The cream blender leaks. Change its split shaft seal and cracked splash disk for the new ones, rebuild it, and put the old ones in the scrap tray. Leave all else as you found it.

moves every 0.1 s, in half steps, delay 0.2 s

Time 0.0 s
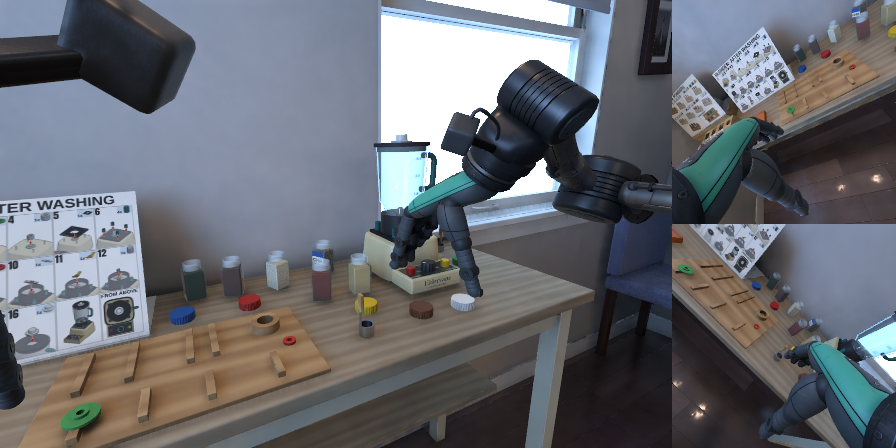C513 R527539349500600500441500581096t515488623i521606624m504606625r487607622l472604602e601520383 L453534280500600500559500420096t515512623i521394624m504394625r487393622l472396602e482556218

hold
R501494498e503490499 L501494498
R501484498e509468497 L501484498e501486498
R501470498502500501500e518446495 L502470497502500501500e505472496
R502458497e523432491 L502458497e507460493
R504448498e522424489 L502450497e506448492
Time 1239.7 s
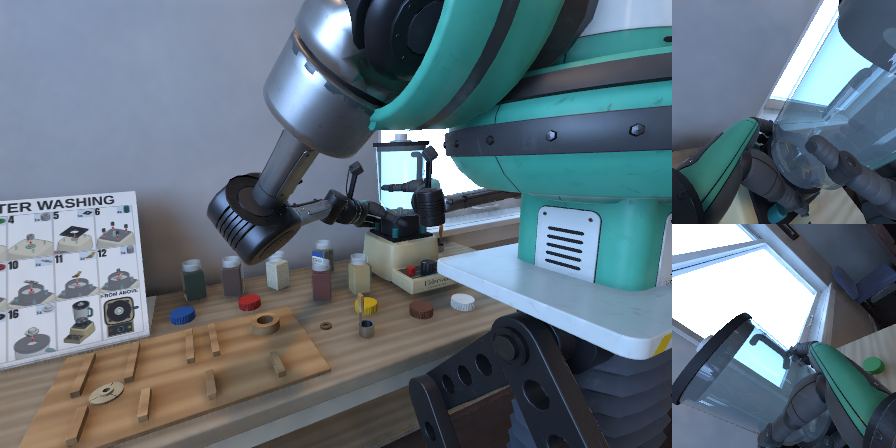C513 R541527462451500587587500549096t515481620i521610622m504610623r487608621l472605601e622515420 L536549466592538513514500401096t515513623i521395624m504396625r487398622l472392599e470522355

Lt500508494i500493497
Lt500502498l500499499
Lt500498501l500502502
Lt500497501i500501500l500503503
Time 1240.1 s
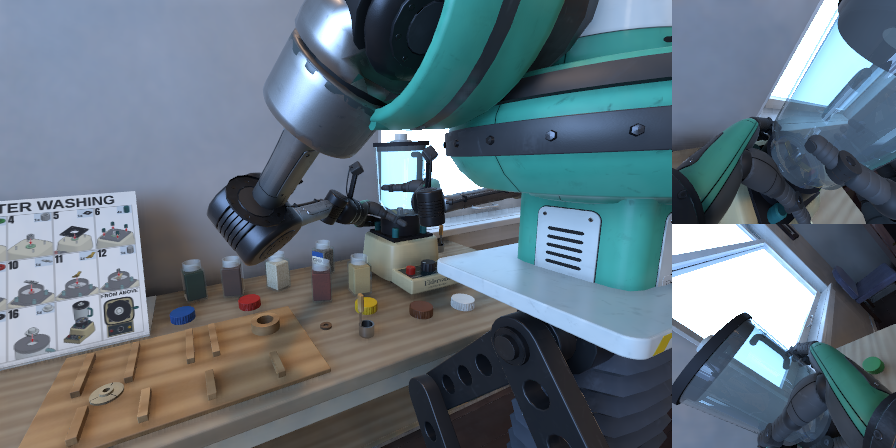C513 R541527462451500587587500549096t515481620i521610622m504610623r487608621l472605601e622515420 L536549466592538513514500401096t515522618i521386620m504387621r487387618l472384593e470522355

Ll500503503
Ll500504503
hold
R496498502
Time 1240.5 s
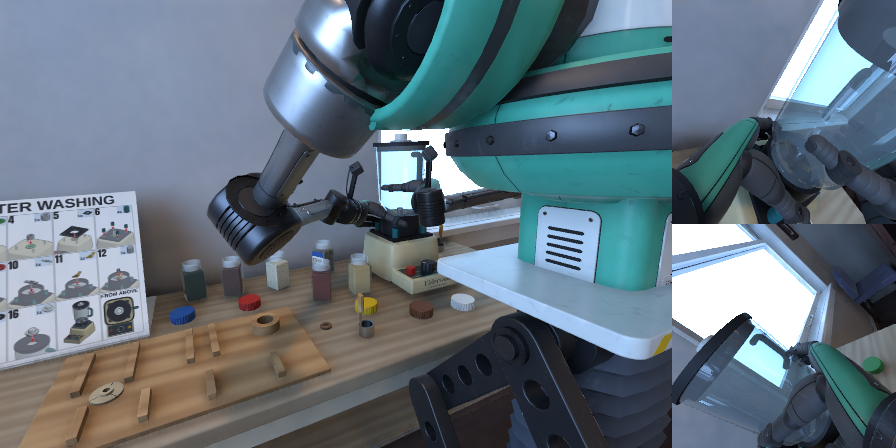C513 R541527462451500587587500549096t515481620i521610622m504610623r487608621l472605601e622515420 L536549466592538513514500401096t515519619i521387620m504387621r487387618l472389597e470522355

R496496502
hold
R497496501499496502500
R499496502499490502500
R501496503501482503500 L501498498
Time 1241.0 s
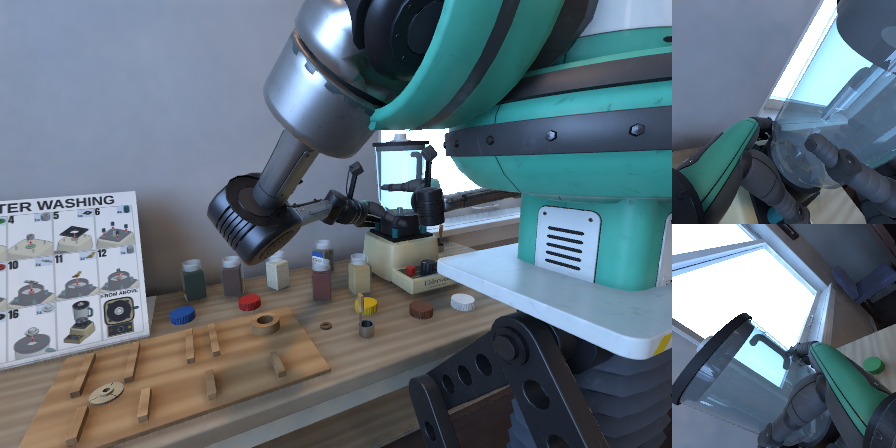C513 R541526462451500587587500549096t515481620i521610622m504610623r487608621l472605601e622515420 L536549466592538513514500401096t515519619i521387620m504387621r487387618l472389598e470522355

R503498502501478503500 L507498500
R503498502499476502500 L510498500
R503498502499474502500 L508498498
R504498505499472502500
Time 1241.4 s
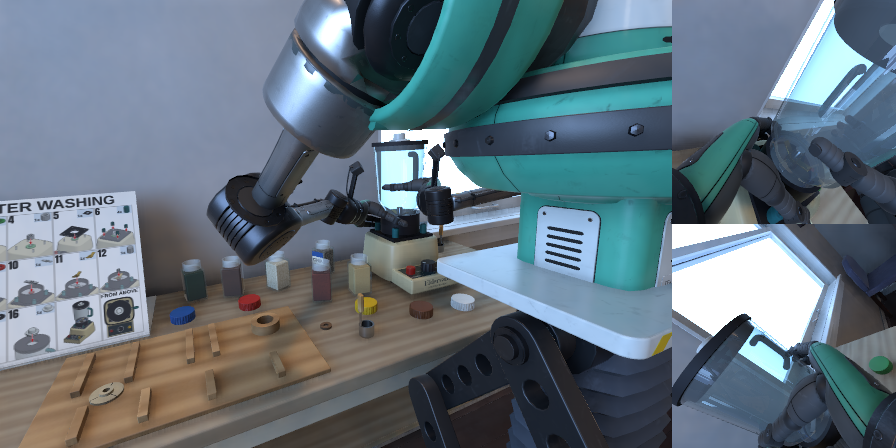C513 R541526463441500581581500559096t514481620i521610622m504610623r487608621l472605601e630512420 L537548466592538513514500401096t515519619i521387620m504387621r487387618l472389598e470522356

R504498505499470502500 L501498498
R503498507499470502500
R504500505500468500500
R504500505500468500500
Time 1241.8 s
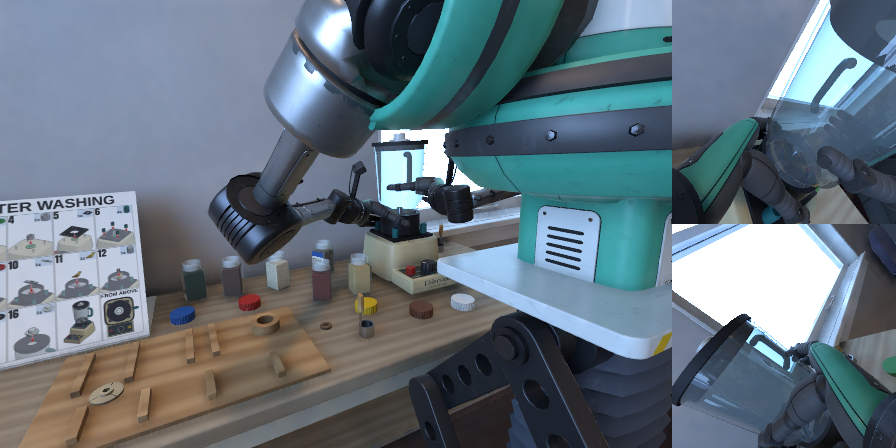C513 R542526463426500568568500574096t515481620i521610622m504610623r487608621l472605601e640506420 L538548466592538513514500401096t515519619i521387620m504387621r487387618l472389598e470522356

R504498508499466502500
R503498509499464502500
R503498509499464502500
R503496507497464501500
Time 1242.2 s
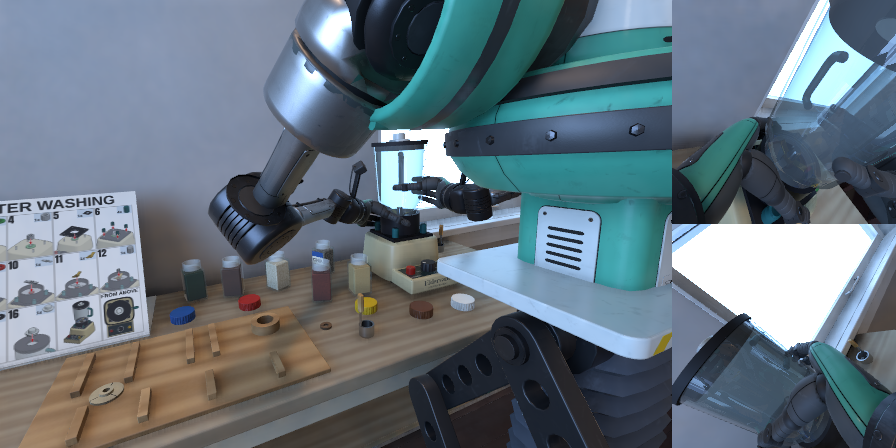C513 R542526465411500546546500589096t515480620i521610622m503609623r487608621l472605601e649500418 L538548466592538513514500401096t515519619i521387620m504387621r487387618l472389598e470522356

R502496508498462499500 L501500498
R502498508500462500500
R502498508500462500500
R502498508499462502500
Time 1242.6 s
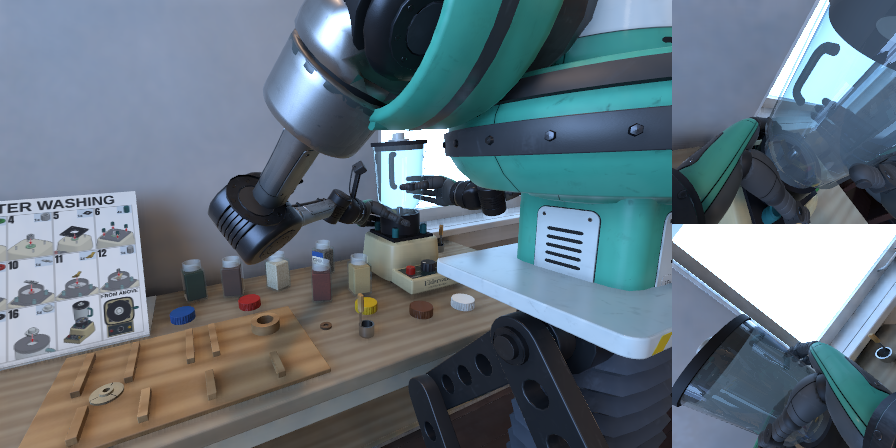C513 R543526466403500525525500597096t515480620i521610622m503609623r487608621l472605601e656494415 L538548466592538513514500401096t515519619i521387620m504387621r487387618l472389598e470522356

R502496508497462501500e510480500
R502496508498462499500e502482504
R499496509498462499500
R499496509500462500500
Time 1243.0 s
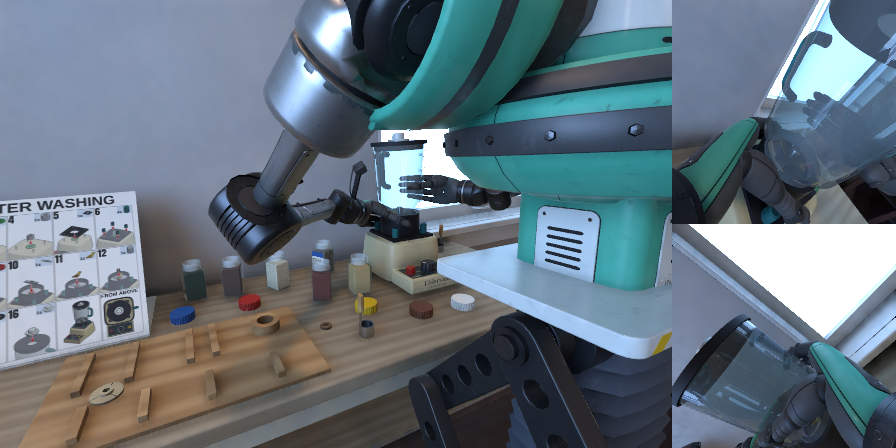C513 R543526467400500499499500600096t515480620i521610622m503609623r487608621l472605601e659490414 L538549466592538513514500401096t515519619i521387620m504387621r487387618l472389598e470522356

R499498509500462500500
R499498509498464499500t500517503i500483504r501492502
R497498508497464501500
R495496507497464501500
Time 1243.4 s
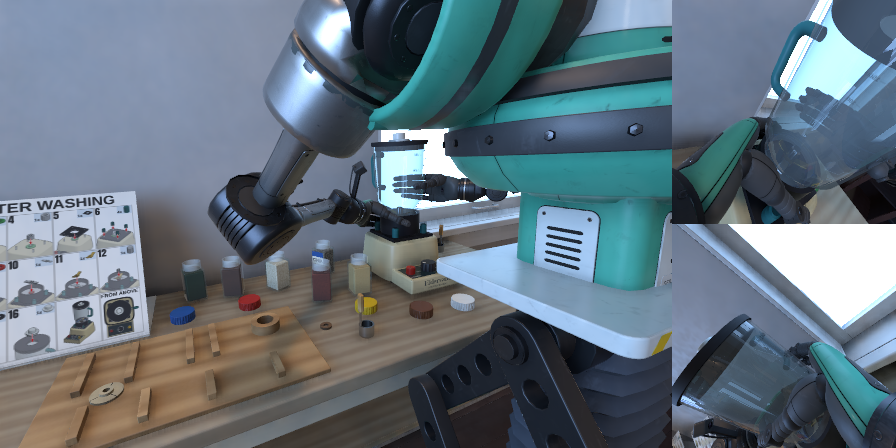C513 R543526468404500473473499596096t515480620i520610622m503609623r487608621l472605601e655487418 L538548466592538513514500401096t515519619i521387620m504387621r487387618l472389598e470522356

R494496505498464499500 L498498499
R493496507500464500500
R494498505500466500500
R494498505498468499500
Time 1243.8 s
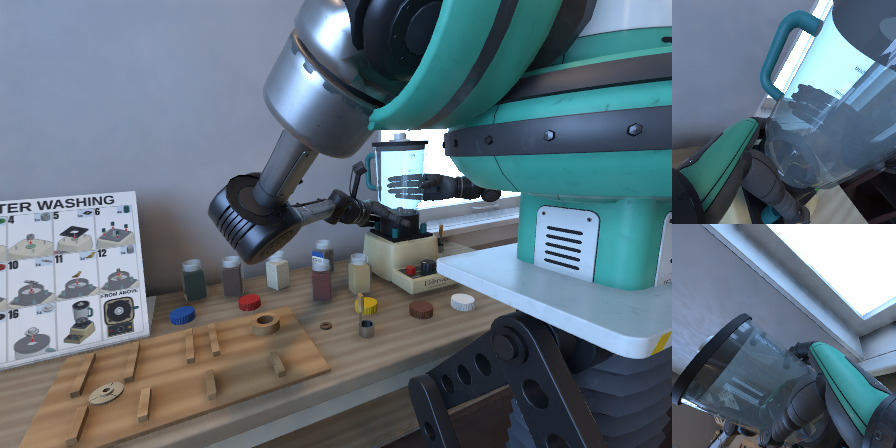C513 R542526469413500450450500587096t515482620i520610621m503610623r487609621l472605601e646484425 L538548466592538513514500401096t515519619i521387620m504387621r487387618l472389598e470522356

R493496503499468497500
R493496503500470500500
R493498503500472500500
R493498503498474499500
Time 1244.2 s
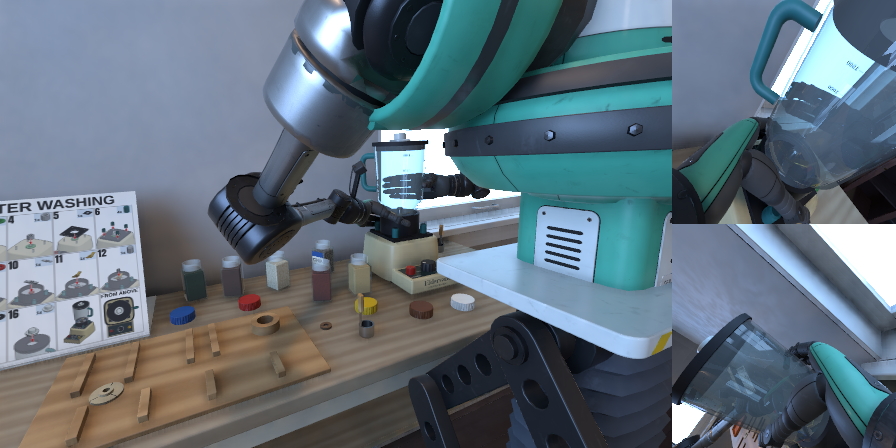C513 R541526470429500430430500571096t515482620i520610622m503610623r487609621l472605601e635484430 L538548466592538513514500401096t515519619i521387620m504387621r487387618l472389598e470522356

R494498501498474499500
R494498501500476500500
R494500501500480500500
R496502499500484500500
